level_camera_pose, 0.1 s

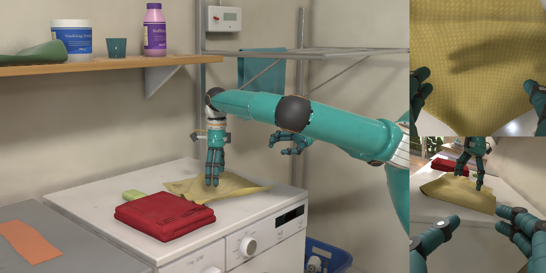R 257 382 1473, -84 17 -52, -54 -33 77, 45, tips 0 -32 145, 12 30 146, -12 30 146. L 36 419 1283, 0 100 0, 24 0 97, 120, tips 0 69 146, 12 -68 147, -12 -67 147. Camera 1317, 0 23 97, 100 0 0
R564595618416517448446467577045t500500500i500500500m500500500 L509605571500600500524500597120t500500500i500500500m500500500

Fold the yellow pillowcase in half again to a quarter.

L509609571501600500525500597120i500500501
